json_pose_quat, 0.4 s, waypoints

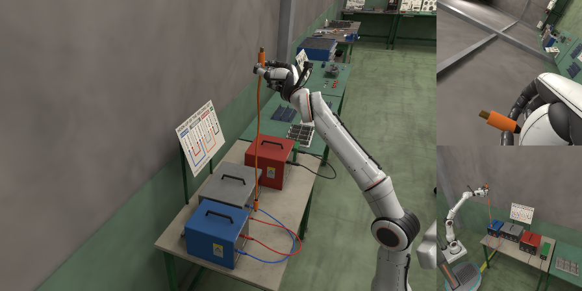R 695 -99 976, 96 20 18, 21 -97 -7, 6, tips 25 46 154, 25 84 155, 9 64 89, -14 61 79, -31 59 72. Base. Camera 14 786 1318, 61 -60 -52, -72 -70 -3
{"arm": {"position": [0.695, -0.099, 0.976], "rotation": [0.104, -0.638, -0.042, -0.762], "gripper": 0.006, "thumb": [0.025, 0.046, 0.154], "index": [0.025, 0.084, 0.155], "middle": [0.009, 0.064, 0.089], "ring": [-0.014, 0.061, 0.079], "little": [-0.031, 0.059, 0.072]}, "base": [0.000, 0.000, 0.000]}

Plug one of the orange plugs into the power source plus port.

{"arm": {"position": [0.694, -0.100, 0.977], "rotation": [0.105, -0.638, -0.042, -0.762], "gripper": 0.000, "thumb": [0.028, 0.066, 0.145], "index": [0.029, 0.065, 0.145], "middle": [0.009, 0.064, 0.088], "ring": [-0.015, 0.061, 0.079]}, "base": [-0.005, -0.098, 0.072]}
